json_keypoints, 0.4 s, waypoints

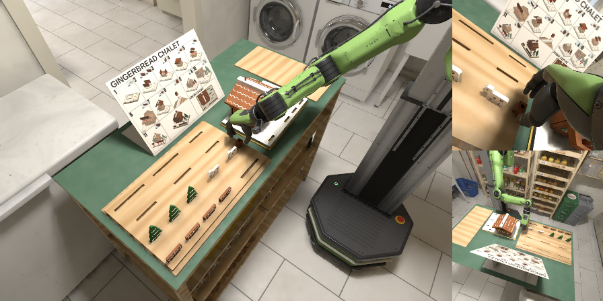R 460 -513 66, 0 0 -100, 2 -100 0, 44, tips 15 17 125, 24 76 125, 6 76 125, -10 40 66. Base. Camera 1012 -126 836, -48 -39 -78, -62 78 -1
{"arm": {"points": [459.4, -513.1, 185.9, 459.0, -481.2, 65.9, 460.3, -544.8, 65.8], "thumb": [14.5, 17.3, 124.7], "index": [23.6, 75.8, 125.2], "middle": [5.9, 76.1, 125.3], "ring": [-10.1, 40.0, 65.8]}, "base": [0.0, 0.0, 0.000]}

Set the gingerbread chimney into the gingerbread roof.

{"arm": {"points": [459.8, -512.4, 163.9, 458.9, -481.3, 43.7, 460.4, -544.7, 44.0], "thumb": [14.7, 16.8, 124.6], "index": [23.5, 75.1, 125.1], "ring": [-10.0, 40.0, 65.9]}, "base": [0.7, 0.0, 0.000]}
